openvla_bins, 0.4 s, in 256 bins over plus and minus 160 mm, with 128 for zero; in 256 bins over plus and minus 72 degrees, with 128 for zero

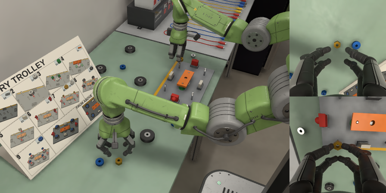R 146 -181 1224, 0 72 70, -37 65 -67, 16, tips 18 -16 147, 18 16 146, -18 6 143, -18 -6 143. L -90 169 877, 0 72 69, -100 5 -6, 36, tips 18 26 146, 18 -25 147, -18 -26 146, -18 26 146. Base. Camera 785, 0 -72 -69

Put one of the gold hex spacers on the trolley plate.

128 132 132 128 128 128 3 128 128 128 128 128 128 128 128 128 128 128 128 128 128 128 128 128 128 73 128 128 128 128 128 128 128 128 128 128 128 128 128 128 128
